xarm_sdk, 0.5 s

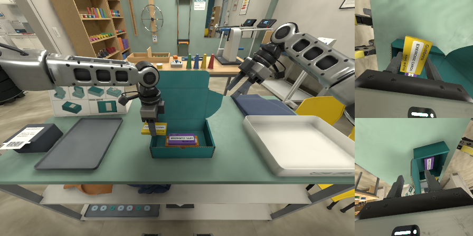R 563 -224 225, 0 52 -86, -100 0 0, 55. L 463 90 119, -1 1 -100, 100 -2 -1, 57. Base. Head 0 40. Camera 125 0 449, 77 0 -64, 0 -100 0
right.set_servo_cartesian([563.2, -224.2, 224.8, -179.7, 31.0, -89.6])
right.set_gripper_position(425)
left.set_servo_cartesian([462.8, 89.6, 118.9, -179.7, -0.4, 88.7])
left.set_gripper_position(440)
base.move(0.0, 0.0, 0.0)
head.move(0.0, 40.0)

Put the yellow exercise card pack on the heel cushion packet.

right.set_servo_cartesian([562.9, -224.5, 225.0, -179.7, 31.1, -89.6])
left.set_servo_cartesian([474.7, -15.3, 92.2, -180.0, -0.2, 90.3])
left.set_gripper_position(340)
head.move(-0.1, 40.0)
